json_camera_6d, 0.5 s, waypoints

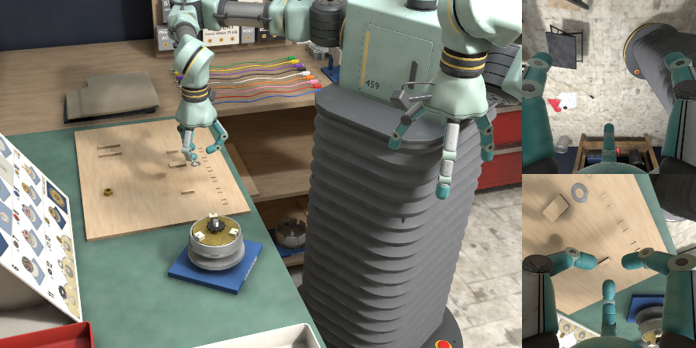R -150 -48 1407, -1 84 54, 67 41 -62, 36, tips 0 -26 132, 23 13 132, -23 13 132. L 277 -20 904, -2 84 54, -73 -38 56, 142, tips 0 82 147, 71 -41 147, -71 -41 147. Base. Camera 1601, 2 -84 -54
{"right": {"position": [-0.150, -0.048, 1.407], "rotation": [0.741, -0.354, 0.570, 0.671, 0.407, -0.619], "gripper": 0.036, "thumb": [0.000, -0.026, 0.132], "index": [0.023, 0.013, 0.132], "middle": [-0.023, 0.013, 0.132]}, "left": {"position": [0.277, -0.020, 0.904], "rotation": [-0.682, 0.387, -0.621, -0.731, -0.383, 0.565], "gripper": 0.142, "thumb": [0.000, 0.082, 0.147], "index": [0.071, -0.041, 0.147], "middle": [-0.071, -0.041, 0.147]}, "base": [0.000, 0.000, 0.000]}

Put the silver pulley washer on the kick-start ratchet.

{"right": {"position": [-0.170, -0.053, 1.514], "rotation": [0.819, -0.308, 0.484, 0.573, 0.458, -0.679], "gripper": 0.036, "thumb": [0.000, -0.025, 0.132], "index": [0.023, 0.013, 0.132], "middle": [-0.023, 0.013, 0.132]}, "left": {"position": [0.277, -0.020, 0.904], "rotation": [-0.682, 0.386, -0.621, -0.731, -0.383, 0.565], "gripper": 0.142, "thumb": [0.000, 0.082, 0.147], "index": [0.071, -0.041, 0.147], "middle": [-0.071, -0.041, 0.147]}, "base": [0.000, 0.000, 0.000]}
